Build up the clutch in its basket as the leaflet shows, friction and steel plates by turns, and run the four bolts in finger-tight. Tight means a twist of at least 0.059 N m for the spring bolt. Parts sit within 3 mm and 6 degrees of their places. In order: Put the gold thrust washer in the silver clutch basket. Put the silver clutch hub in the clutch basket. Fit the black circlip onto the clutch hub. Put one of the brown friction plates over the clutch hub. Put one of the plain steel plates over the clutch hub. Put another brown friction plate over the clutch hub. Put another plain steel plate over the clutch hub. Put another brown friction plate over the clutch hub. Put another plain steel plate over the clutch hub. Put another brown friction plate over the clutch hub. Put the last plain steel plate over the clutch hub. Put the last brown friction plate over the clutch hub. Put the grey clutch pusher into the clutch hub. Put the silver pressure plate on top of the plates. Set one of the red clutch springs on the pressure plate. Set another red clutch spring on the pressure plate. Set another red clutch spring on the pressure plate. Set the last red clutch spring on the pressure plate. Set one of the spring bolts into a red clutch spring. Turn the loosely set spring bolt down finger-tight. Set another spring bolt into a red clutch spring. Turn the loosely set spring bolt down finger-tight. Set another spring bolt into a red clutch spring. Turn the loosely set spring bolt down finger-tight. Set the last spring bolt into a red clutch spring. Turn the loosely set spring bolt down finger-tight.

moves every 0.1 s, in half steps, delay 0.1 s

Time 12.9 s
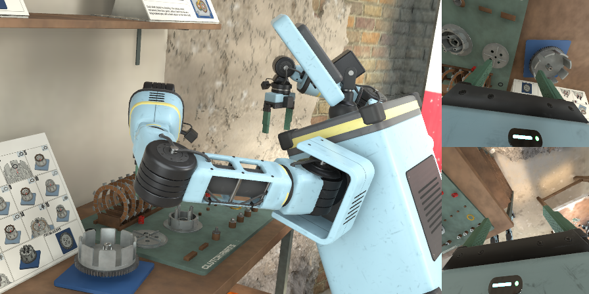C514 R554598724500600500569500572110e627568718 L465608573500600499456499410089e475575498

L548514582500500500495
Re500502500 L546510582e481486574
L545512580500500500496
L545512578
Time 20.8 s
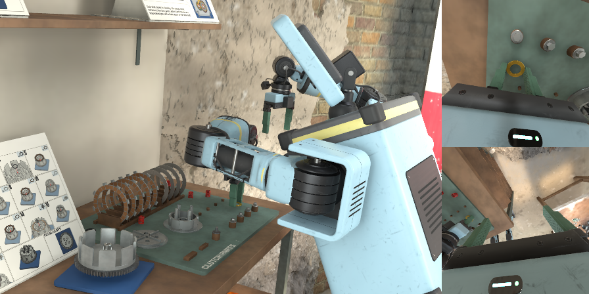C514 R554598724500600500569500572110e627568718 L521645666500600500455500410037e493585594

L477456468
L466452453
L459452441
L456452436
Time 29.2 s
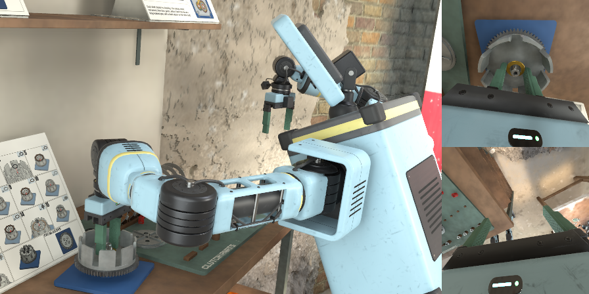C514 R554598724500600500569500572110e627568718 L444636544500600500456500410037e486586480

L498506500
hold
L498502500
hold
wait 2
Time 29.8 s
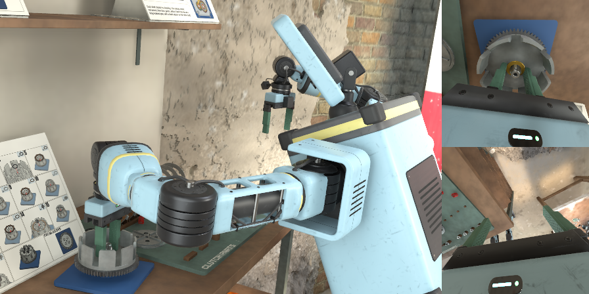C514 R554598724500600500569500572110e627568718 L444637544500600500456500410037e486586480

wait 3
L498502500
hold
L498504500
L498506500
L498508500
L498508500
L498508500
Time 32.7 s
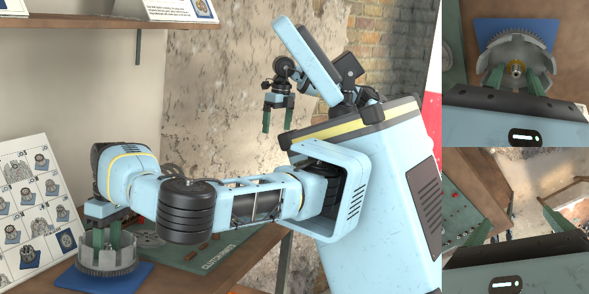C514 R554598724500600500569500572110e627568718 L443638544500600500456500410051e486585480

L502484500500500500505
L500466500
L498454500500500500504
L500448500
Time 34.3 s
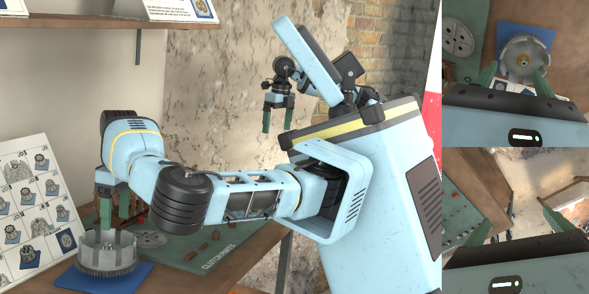C514 R554598724500600500569500572110e627568718 L447621550500600500471500404073e483582483

L524494548500466500500e482486526
L524492548500466500504
L522492548500466500500
L524494548500466500500
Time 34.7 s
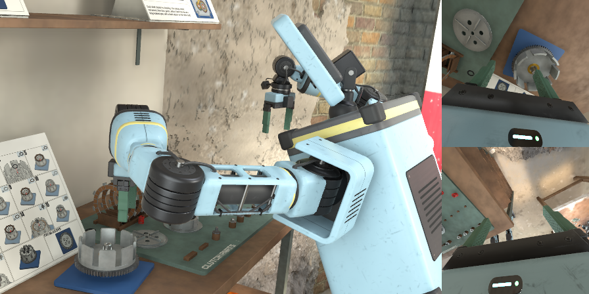C514 R554598724500600500569500572110e627568718 L452619561500600500496500400081e479579489

L524494548502466500500
L524498546502466500504
L524502546500466500500
L524504548500466500500
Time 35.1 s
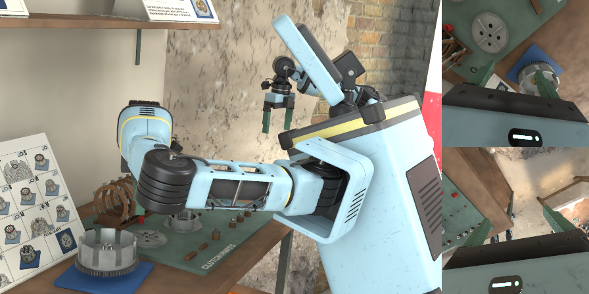C514 R554598724500600500569500572110e627568718 L457619571500600500522500402085e475578496

L522504548500466500500e485488535
L522506546500466500504
L524506546500466500500
L524506546502466500500
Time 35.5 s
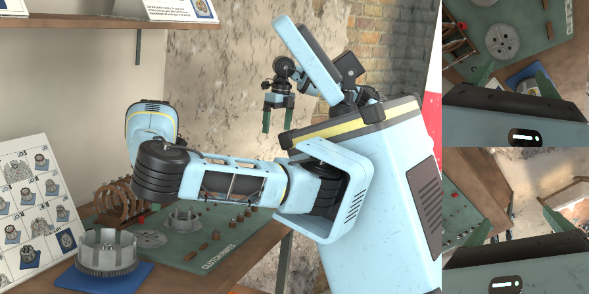C514 R554598724500600500569500572110e627568718 L462619580500600500543500410089e472576505

L524506546502466500500
L522506546500466500504
L522504546500466500500
L524504548500466500500e492488545
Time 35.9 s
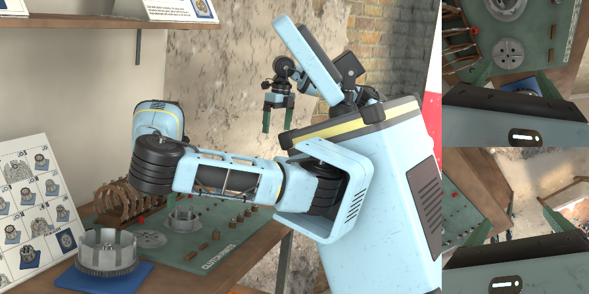C514 R554598724500600500569500572110e627568718 L467621591500600500567500426093e469575514

L524504548500466500500
L522506546500466500504
L524506546502466500500
L524506546502466500500
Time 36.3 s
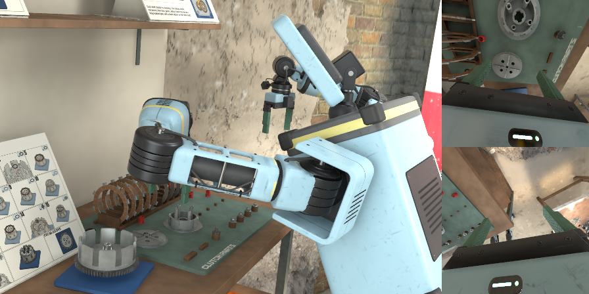C514 R554598724500600500569500572110e627568718 L473622602500600500584500446097e468574524

L524506546500468500500
L524508546500468500500
L522514544500468500500
L522518542500472500504e502498542
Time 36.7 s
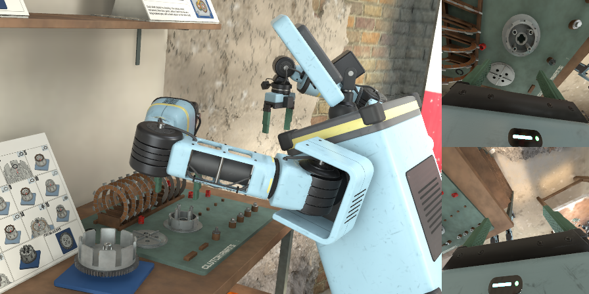C514 R554598724500600500569500572110e627568718 L478623612500600500595500468097e467573534

L520522538502476500500
L517522535502478500500
L512518527500484500500
L508514517500490500504
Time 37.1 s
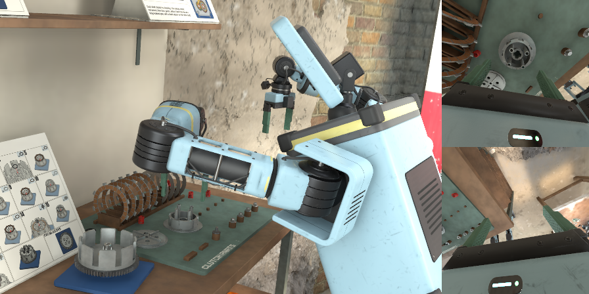C514 R554598724499600500569500572110e627568718 L482628620500600500599500486097e468574543

L505506508500496500504
L502502502
L500500500500500500497
hold
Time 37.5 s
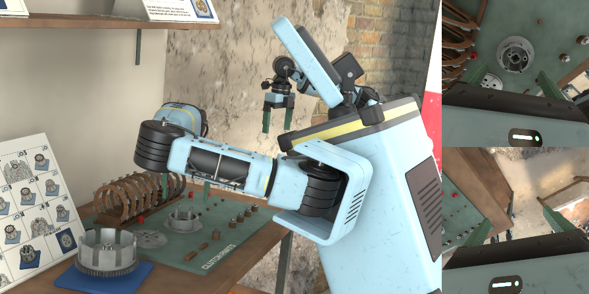C514 R554598724500600500569500572110e627568718 L483629621500600500599500489098e468574546

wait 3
L500504500
L500512500500500500503
L500522500
L500528500500502500494
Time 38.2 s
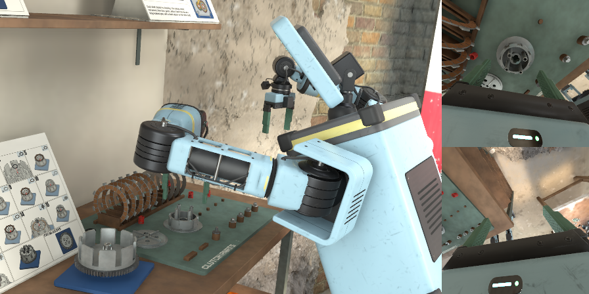C514 R554598724500600500569500572110e627568718 L483631621500600500599500489101e468575546

L500532498
L500532498500500500494
L500532500
L500532500
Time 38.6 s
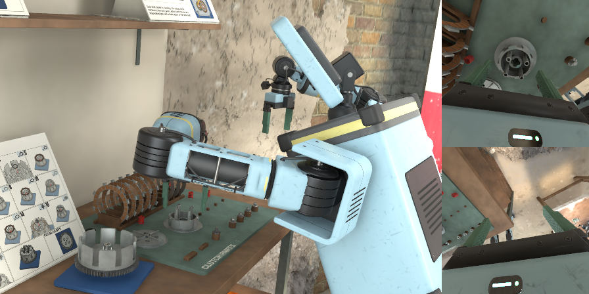C514 R554598724500600500569500572110e627568718 L483637621500600500599500488093e468578546

L500528502
L500526502
L500520500
L500512500500500500503e500498500
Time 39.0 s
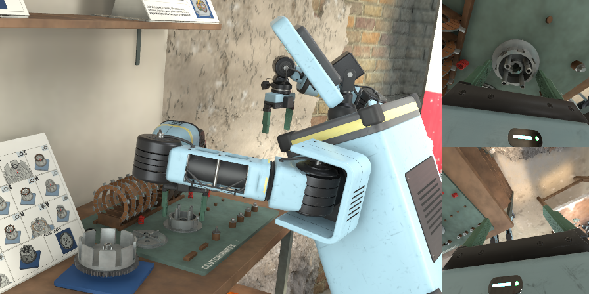C514 R554598724500600500569500572110e627568718 L483643621500600500599500488093e467582546

L500506500
hold
L500500500500500500496
hold
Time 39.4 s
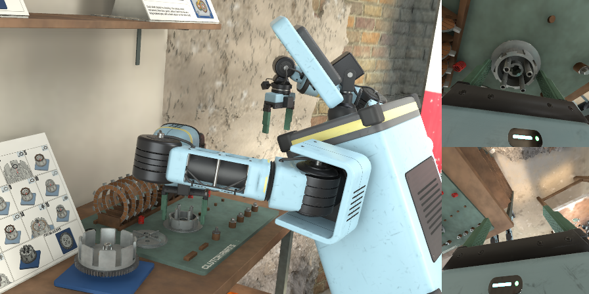C514 R554598724500600500569500572110e627568718 L483645621500600500599500488096e467582546

hold
hold
hold
L500500500500500500494
hold
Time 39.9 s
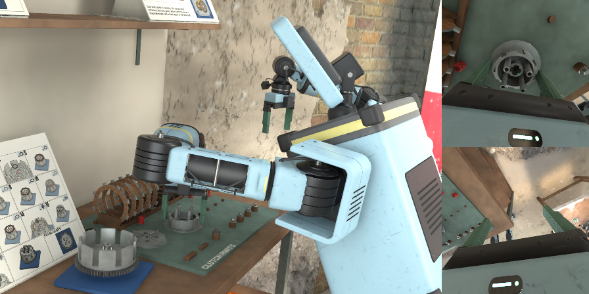C514 R554598724500600500569500572110e627568718 L483645621500600500599500488092e467582546

L500500498
hold
L500500500500500500460
L500500500500500500460
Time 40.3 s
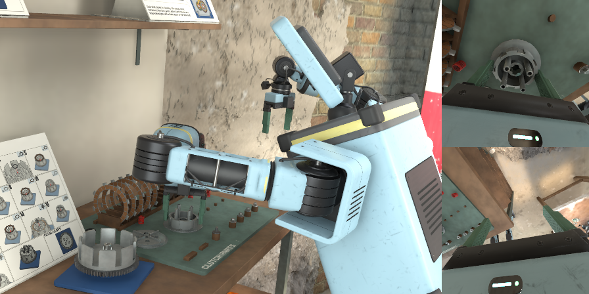C514 R554598724500600500569500572110e627568718 L483645621500600500599500488082e467582546

L500500500500500500490
L500500500500500500490
L500500500500500500490
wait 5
L500494500
L500486500
L500474500
L500464498
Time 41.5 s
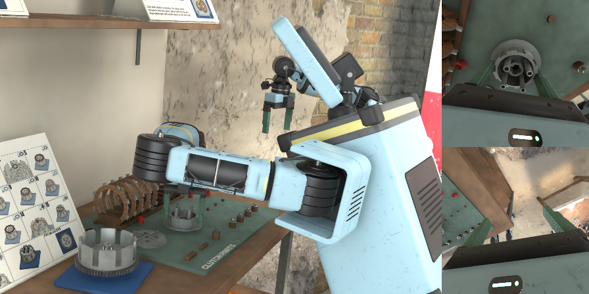C514 R554598724500600500569500572110e627568718 L483643621500600500599500488082e467581546

L493456487
L486452473
L476448456
L469444441
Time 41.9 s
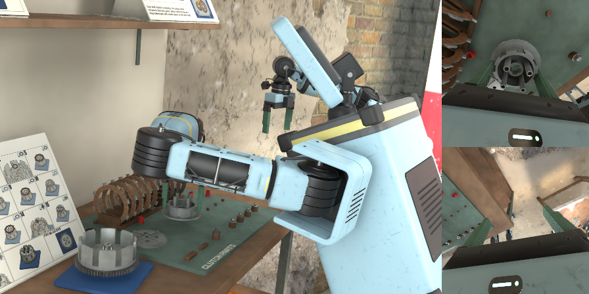C514 R554598724500600500569500572110e627568718 L481634617500600500599500488082e467577543

L464446431500500500500
L461450427e505480423
L461462423500502500500
L461472421500504500500
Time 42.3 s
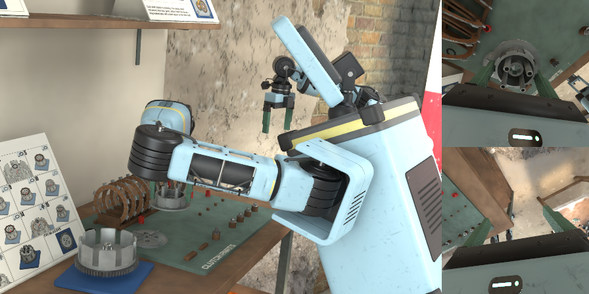C514 R554598724500600500569500572110e627568718 L474624604500600500599500488082e468573527

L458488417500504500500
L456492416500506500500
L456496416498506500500
L458498415498506500500e526506429
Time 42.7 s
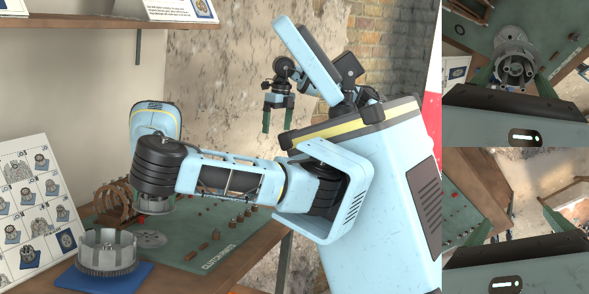C514 R554598724500600500569500572110e627568718 L463620584500600501599500484082e471575510

L458500415500506500500
L456500416500506500500
L456500416498506500500
L459500419500506500500
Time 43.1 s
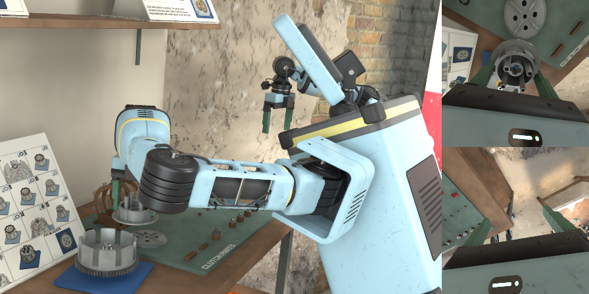C514 R554598724500600500569500572110e627568718 L454621566500600501598500479082e477577494

L463502427500504500500
L468504437
L473504446
L478504454
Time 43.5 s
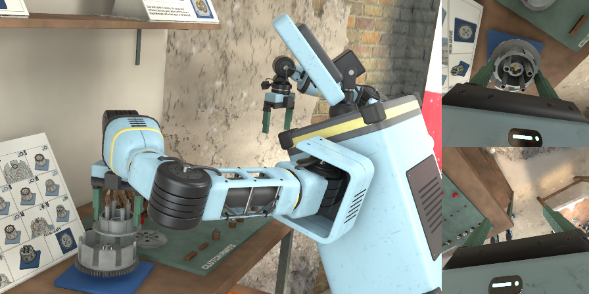C514 R554598724500600500569500572110e627568718 L446622550501600500597500477082e482580485

L483504467
L490502479
L495500490
hold
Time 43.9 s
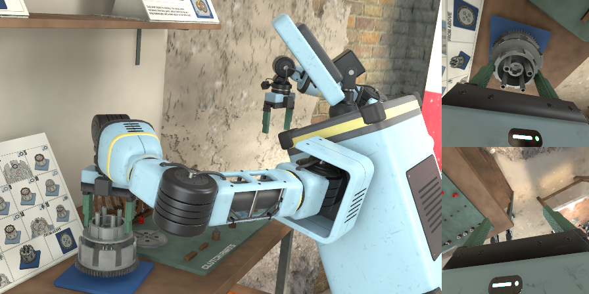C514 R554598724500600500569500572110e627567718 L443623544500600500597500477082e485581481

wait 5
L502500500
L502502500
L502506498
L504510498
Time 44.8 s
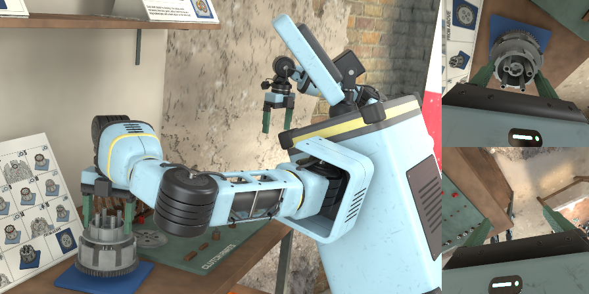C514 R554598724500600500569500572110e627567718 L443623544500600500597500477082e485581480

L502512498
L502512498
L500512500
L500510500
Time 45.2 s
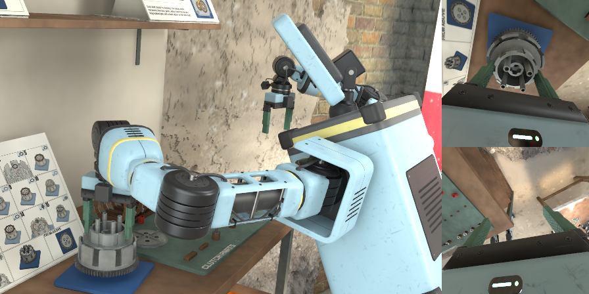C514 R554598724500600500569500572110e627567718 L444626543500600500597500477082e486582480

L500508500
L502504500
hold
hold
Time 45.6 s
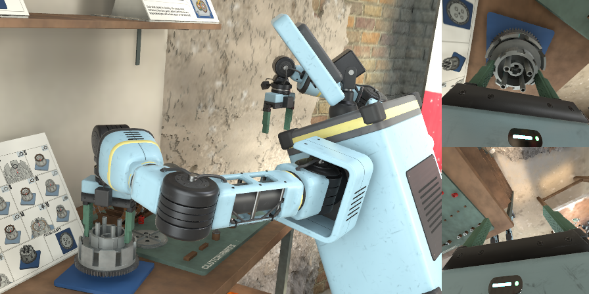C514 R554598724500600500569500572110e627567718 L444628543500600500597500477082e486583480

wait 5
L500500500
hold
L500500500
L500502500
hold
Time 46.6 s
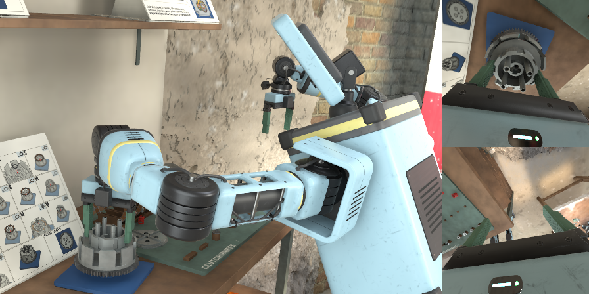C514 R554598724500600500569500572110e627567718 L444628543500600500597500477082e486583479

L500504500
L500504500
L500506500
L500504500
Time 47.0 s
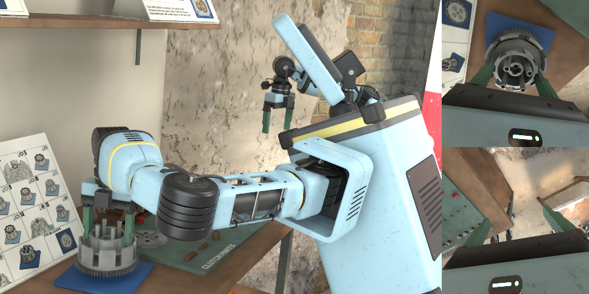C514 R554598724500600500569500572110e627567718 L444629543500600500597500477082e486583479

L500504500
L500504500
L500506500
hold
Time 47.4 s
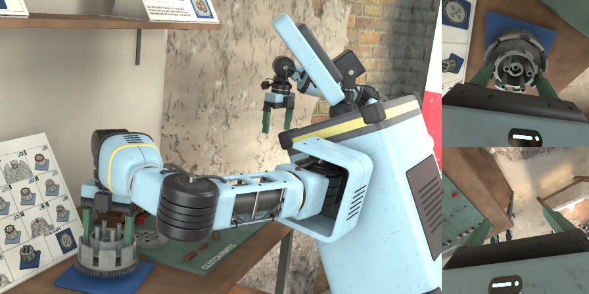C514 R554598724500600500569500572110e627567718 L444631543500600500597500477082e486583479

hold
hold
L500500500
hold
L502502500
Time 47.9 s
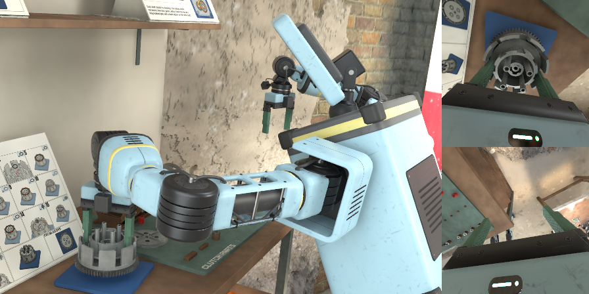C514 R554598724500600500569500572110e627567718 L444631543500600500597500477082e486583479

L502504500
L500504500
L500504500
L500504502
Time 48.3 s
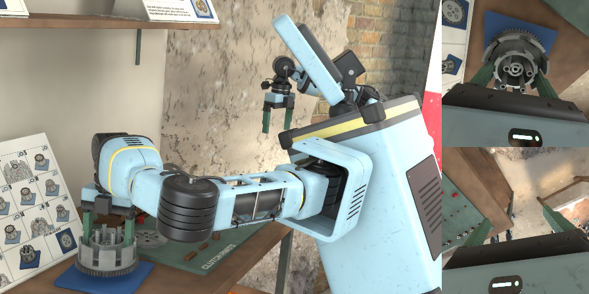C514 R554598724500600500569500572110e627567718 L444632543500600500597500477082e486584479

L500504502
L500504500
L500504498
hold
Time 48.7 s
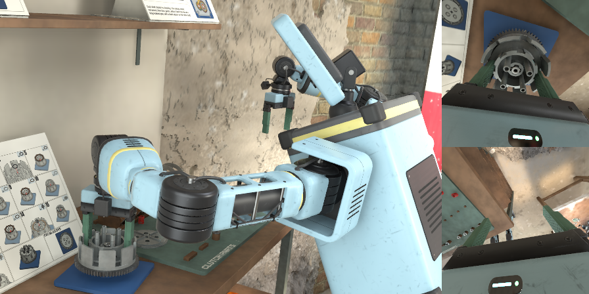C514 R554598724500600500569500572110e627567718 L444634543500600500597500477082e486584479

L502502500
hold
hold
hold
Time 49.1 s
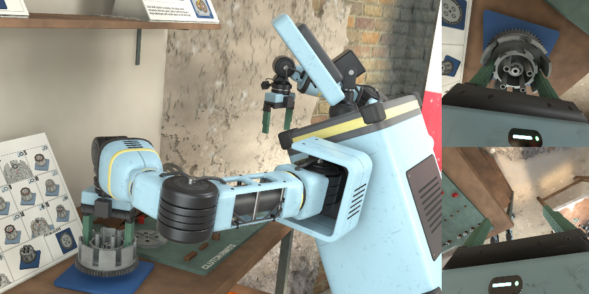C514 R554598724500600500569500572110e627567718 L444634543500600500597500477082e486584479

hold
hold
L500500500
hold
L500502500
hold
L500504500
hold
L500506500
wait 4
L500504500
hold
L500500500
L498500500500500500514
L498500500500500500507
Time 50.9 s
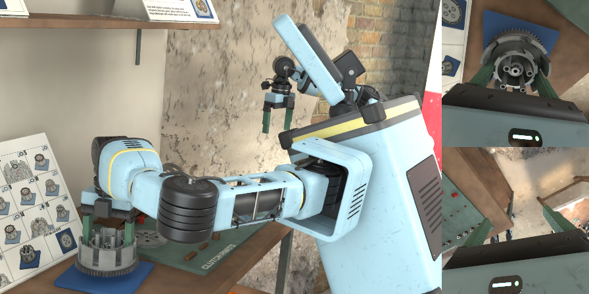C514 R554598724500600500569500572110e627568718 L444634543500600500597500477082e486584479

L500500500
L500498500
hold
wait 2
L500500500
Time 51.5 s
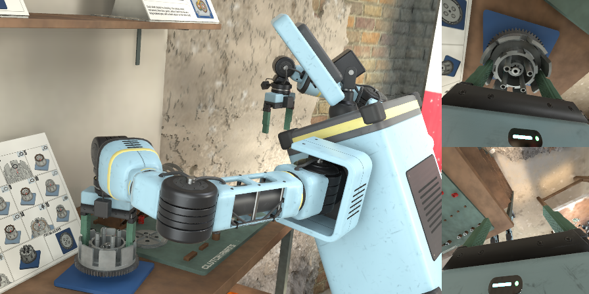C514 R554598724500600500569500572110e627567718 L444634543500600500597500477089e486584479

hold
L500500500
L500494500
L500480500
L500466500
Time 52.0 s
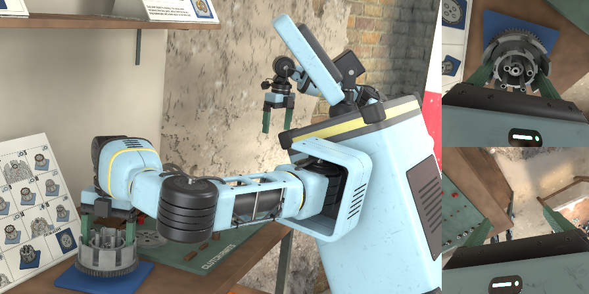C514 R554598724500600500569500572110e627567718 L444634543500600500597500477089e486584479

L500454502
L500450502
L502458500
L500472498
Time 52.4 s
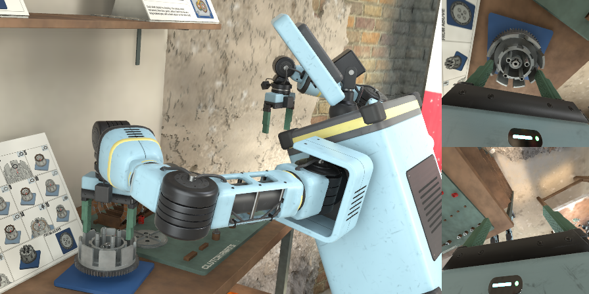C514 R554598724500600500569500572110e627567718 L444625544500600500597500477089e486582480

L500486498
L500496500
hold
hold
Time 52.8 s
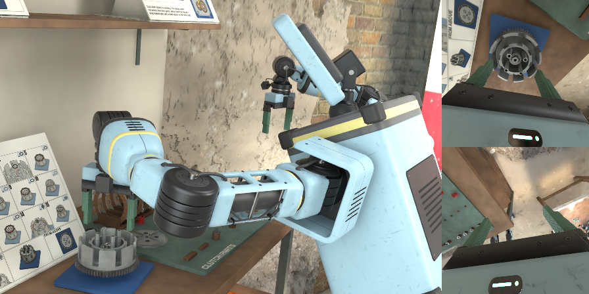C514 R554598724500600500569500572110e627567718 L444621543500600500597500477089e485582480

Re500502500 L498498504500496500497e500492500
L499496508500490500494
L497494514500482500500
L498494518500474500497
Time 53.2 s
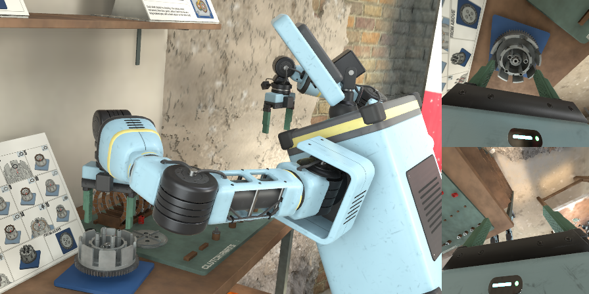C514 R554598724500600500569500572110e627568718 L444620544500600500598500482083e485580481

L496490520500468500500
L496488520500466500497
L496488522500466500500
L496488522500466500497
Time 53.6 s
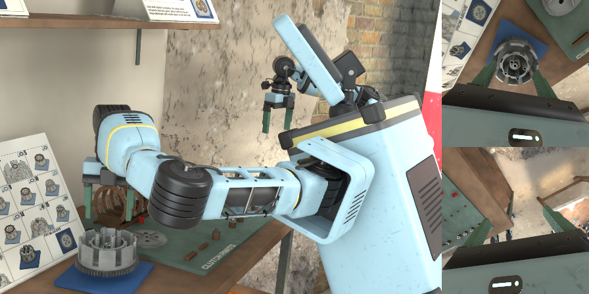C514 R554598724500600500569500572110e627568718 L443618549500600500600500506077e482579484

L496490522500466500500
Re500502500 L496490522500466502500e491488517
L496490522500466500500
L496488524500466500495
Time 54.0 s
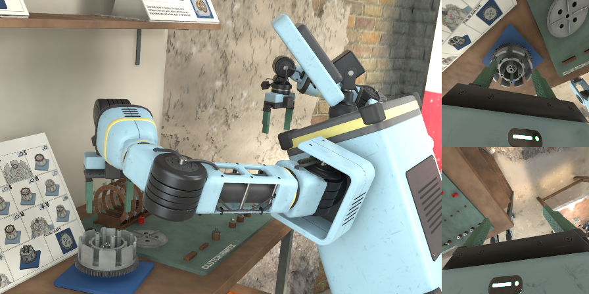C514 R554598724500600500569500572110e627568718 L442616554500600500595500531074e480578488

L496490524500466500500
L494492523500466500500
L494492525500466500500
L494494525500466500497
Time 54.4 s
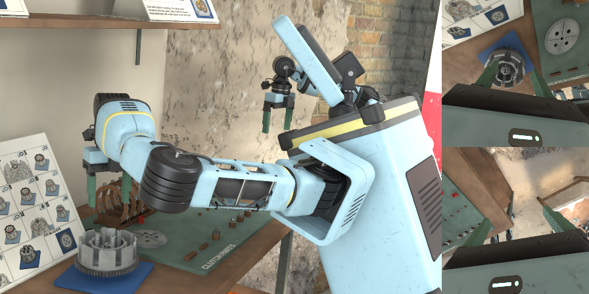C514 R554598724500600500569500572110e627568718 L441613559500600500584500555069e478576493

L492498527500466500507
L490498527500466500500
L490498525500466502500
L492498525500466502496e494486521
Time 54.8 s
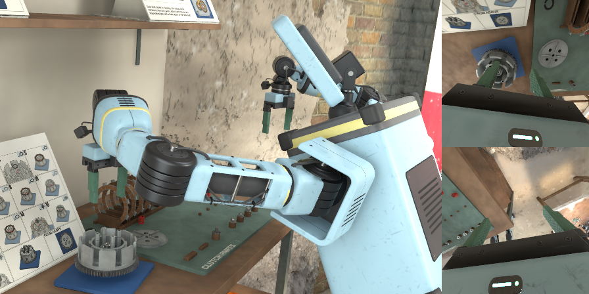C514 R554598724500600500569500572110e627568718 L439613565500600500567500574066e475575498

L492498527500466500500
L490496527500466500500
L490498525500466500500
L492500525500466500496
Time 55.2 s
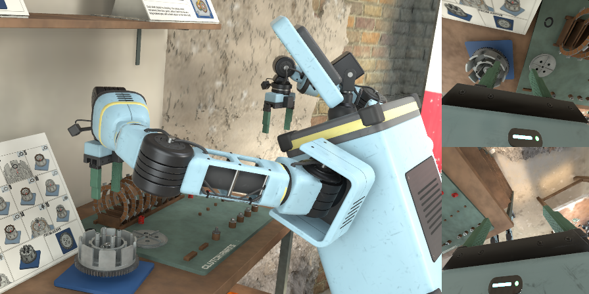C514 R554598724499600500569500572110e627568718 L437612570500600500545500589062e473572503

L492500525500466500500
L490498525500466500500
L490498525500466500500
L492498527500466502496
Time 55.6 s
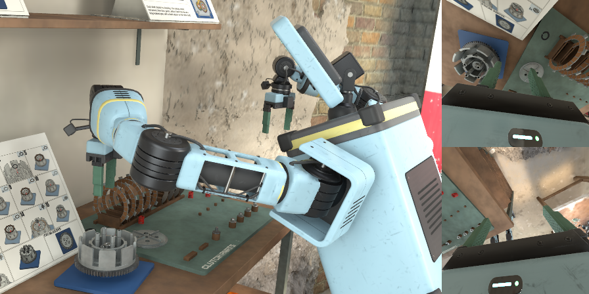C514 R554598724500600500569500572110e627568718 L435612576500600500521500598058e471572509

L492498527500466502500
L490498525500466500500
L490498525500466500500
L492498525500466500497
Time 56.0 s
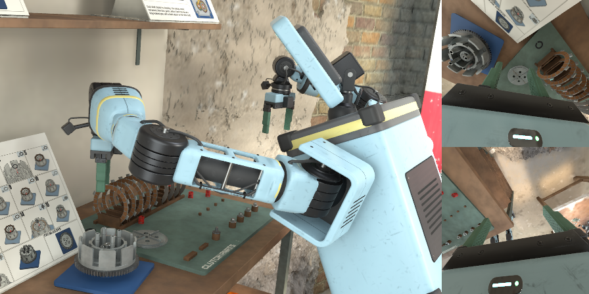C514 R554598724500600500569500572110e627568718 L434612581500600500498500600054e470571514

L492498527500466500500
L492498525500466500497
L490500525500466502500
L488500523500466502500
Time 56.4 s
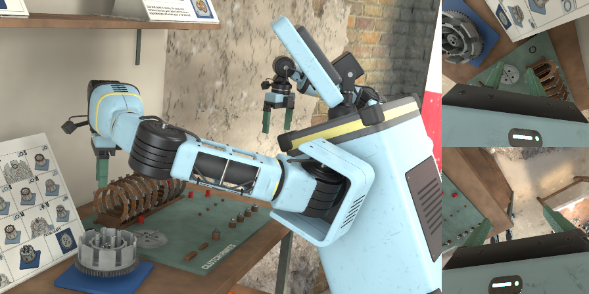C514 R554598724500600500569500572110e627568718 L432611587500600500469500595048e469570520

L490502523500466500500
L490504521500466500496e498492526
L488506519500466500500
L487506517502466500500
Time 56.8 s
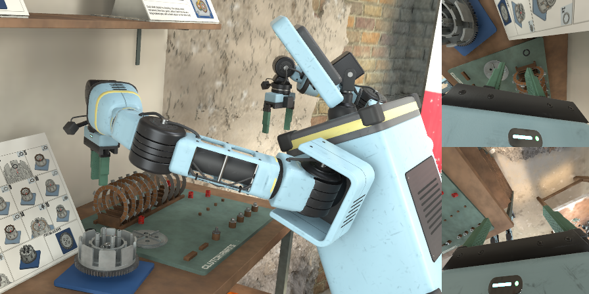C514 R554598724500600500569500572110e627568718 L429612592500600499446500584044e469569526

L487508517500466500500
L488506519500466500495
L490506519500466500500
L490506519500466500500
